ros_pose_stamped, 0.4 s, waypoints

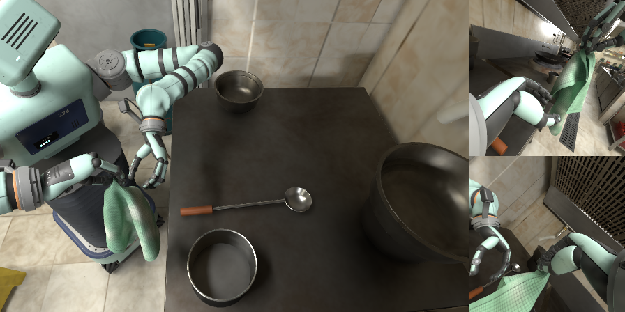R 540 -30 1171, 22 52 -82, 32 76 57, 0, tips 12 32 105, 18 38 104, 3 42 106. L 501 25 1055, 8 -88 -47, -100 -9 0, 30, tips 13 -18 104, 18 -61 105, 3 -60 105. Camera 845 -116 1613, -33 49 -81, 77 63 7
right_pose: {position: {x: 0.5397, y: -0.0298, z: 1.1715}, orientation: {x: 0.190, y: 0.936, z: 0.291, w: 0.060}}
right_gripper: {position: 0.0000}
right_thumb: {thumb_x: 0.0121, thumb_y: 0.0324, thumb_z: 0.1048}
right_index: {index_x: 0.0177, index_y: 0.0381, index_z: 0.1040}
right_middle: {middle_x: 0.0027, middle_y: 0.0418, middle_z: 0.1065}
left_pose: {position: {x: 0.5011, y: 0.0246, z: 1.0547}, orientation: {x: 0.633, y: -0.578, z: 0.379, w: 0.348}}
left_gripper: {position: 0.0301}
left_thumb: {thumb_x: 0.0127, thumb_y: -0.0178, thumb_z: 0.1045}
left_index: {index_x: 0.0178, index_y: -0.0606, index_z: 0.1054}
left_middle: {middle_x: 0.0034, middle_y: -0.0603, middle_z: 0.1055}

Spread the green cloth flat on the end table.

right_pose: {position: {x: 0.5403, y: -0.0299, z: 1.1712}, orientation: {x: 0.190, y: 0.936, z: 0.291, w: 0.060}}
right_thumb: {thumb_x: 0.0175, thumb_y: 0.0676, thumb_z: 0.0845}
right_index: {index_x: 0.0148, index_y: 0.0180, index_z: 0.0922}
right_middle: {middle_x: 0.0050, middle_y: 0.0278, middle_z: 0.0982}
left_pose: {position: {x: 0.5010, y: 0.0087, z: 1.0532}, orientation: {x: 0.634, y: -0.578, z: 0.379, w: 0.348}}
left_gripper: {position: 0.0304}
left_thumb: {thumb_x: 0.0125, thumb_y: -0.0173, thumb_z: 0.1045}
